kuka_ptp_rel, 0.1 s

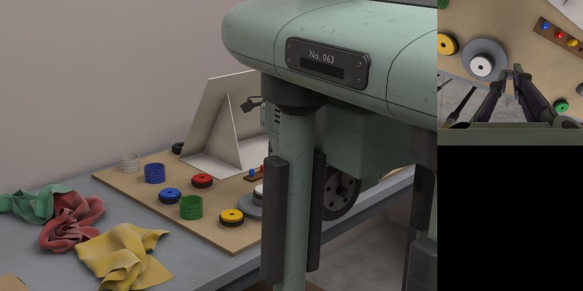R joints 87 99 -77 119 -77 97 -4, 598 -184 111, 1 -2 -100, 61 -79 2, 12. Torso joints 587. Base. Camera -424 534 613, 82 -45 -35, -49 -87 -2

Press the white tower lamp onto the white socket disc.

PTP_REL {A1 0.27, A2 0.31, A3 0.20, A4 2.99, A5 0.66, A6 -0.80, A7 5.19}
GRIP(6.0)
